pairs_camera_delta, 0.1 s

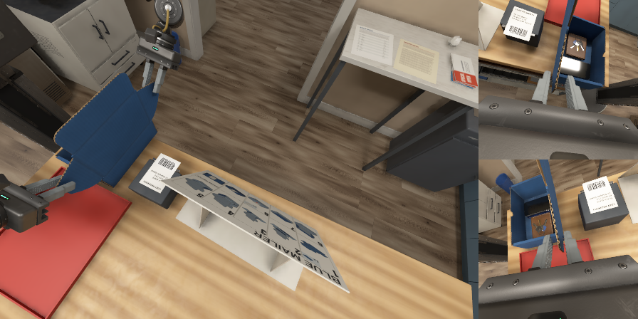R -416 58 471, 20 -29 94, 89 45 -5, 22. L -271 -225 614, -40 85 35, -90 -44 5, 27. Base. Camera 677, 7 -42 -90

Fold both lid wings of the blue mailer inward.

R: position x=+0 y=-1 z=+0 rotation rx=+0.1 ry=+0.2 rz=-0.1 grip=-2 | L: position x=+0 y=+0 z=+0 rotation rx=+0.1 ry=-0.1 rz=+0.0 grip=-4 | base forward=+0 left=+0 turn_left=+0.0
